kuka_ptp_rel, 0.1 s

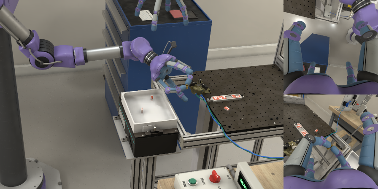R joints 27 -11 69 -55 -59 -163, 827 -324 100, 72 -63 -29, -69 -60 -41, 5, tips 0 -12 162, 121 0 174, 0 13 162, -121 0 175. L joints 76 -23 33 118 143 -147, 737 -31 270, 0 0 -100, -37 -93 0, 195, tips 0 110 179, 110 0 179, 0 -110 179, -110 0 179. Camera 494 -1884 1105, 8 83 -55, 100 -6 5

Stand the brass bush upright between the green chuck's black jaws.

R: PTP_REL {A1 0.41, A2 -0.14, A3 -1.30, A4 -1.88, A5 0.81, A6 -0.40}
R: GRIP(0.0)
